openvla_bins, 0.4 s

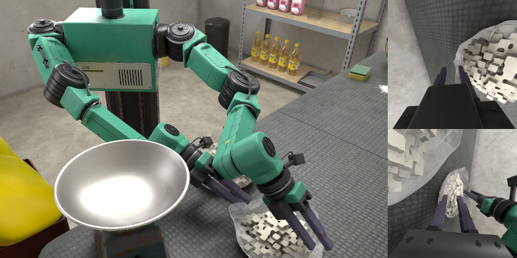R 111 165 804, 78 61 -11, 34 -57 -75, 24. L 248 228 704, 58 80 16, -57 26 78, 30. Camera 644, 1 -83 -55

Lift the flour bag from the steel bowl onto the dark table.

120 116 128 128 128 128 78 127 118 123 128 128 128 96
